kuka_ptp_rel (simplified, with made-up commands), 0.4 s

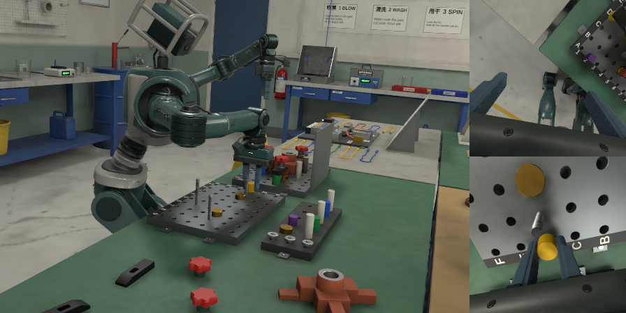R joints 86 78 -87 132 -91 89 -8, 327 -300 42, 0 0 -100, -88 48 0, 25. L joints 110 47 -77 98 -71 115 -123, 425 225 264, 0 0 -100, 0 -100 0, 110. Torso joints 283. Base. Camera 139 -1678 467, 9 97 -24, 99 -8 7

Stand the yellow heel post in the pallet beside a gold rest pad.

R: PTP_REL {A1 -0.43, A2 -0.04, A3 -0.26, A4 -0.11, A5 -0.49, A6 -0.45, A7 -0.06}
R: GRIP(0.1)
